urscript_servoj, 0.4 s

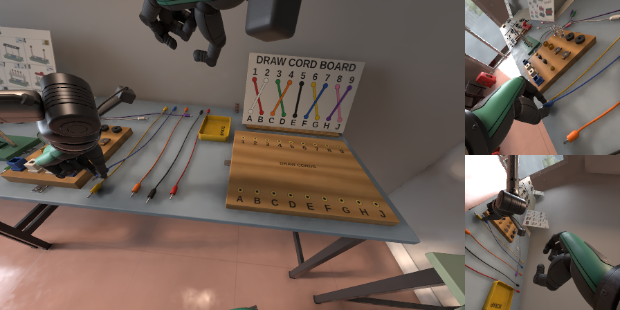R joints 5 146 42 119 122 -15 -9, 517 -4 1104, 61 10 -79, 27 90 33, 14, tips 17 27 106, 17 67 107, 6 43 74, -10 40 66, -21 39 60. L joints 137 49 -118 120 76 -100 128, 507 234 861, 0 -1 -100, -45 -89 0, 1, tips 15 -36 124, 16 -58 125, 7 -45 63, -10 -41 57, -22 -41 51. Torso joints 127. Base. Camera 215 -18 1163, 70 -18 -69, -19 -98 6
servoj([0.0908, 2.5490, 0.7406, 2.0798, 2.1312, -0.2666, -0.1514]) # right
rq_move(219) # right
set_thumb([0.017, 0.027, 0.106]) # right
set_index([0.017, 0.067, 0.107]) # right
set_middle([0.006, 0.043, 0.074]) # right
set_ring([-0.010, 0.040, 0.066]) # right
set_little([-0.021, 0.039, 0.060]) # right
servoj([2.3826, 0.8631, -2.0536, 2.0952, 1.3205, -1.7482, 2.2391]) # left
rq_move(253) # left
set_thumb([0.015, -0.036, 0.124]) # left
set_index([0.016, -0.058, 0.125]) # left
set_middle([0.007, -0.045, 0.063]) # left
set_ring([-0.010, -0.041, 0.057]) # left
set_little([-0.022, -0.041, 0.051]) # left
set_torso([0.127])
set_base([0.000, 0.000, 0.0000])

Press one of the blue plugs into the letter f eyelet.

servoj([0.0892, 2.5505, 0.7386, 2.0800, 2.1301, -0.2641, -0.1507]) # right
rq_move(218) # right
set_thumb([0.017, 0.026, 0.106]) # right
set_middle([0.006, 0.044, 0.075]) # right
set_ring([-0.010, 0.040, 0.067]) # right
set_little([-0.021, 0.040, 0.060]) # right
servoj([2.5267, 1.0768, -2.0099, 2.2198, 1.2611, -1.5892, 1.6773]) # left
rq_move(254) # left
set_thumb([0.017, -0.048, 0.120]) # left
set_index([0.018, -0.046, 0.122]) # left
set_ring([-0.010, -0.043, 0.056]) # left
set_little([-0.021, -0.041, 0.051]) # left
set_base([0.000, 0.000, 0.0003])
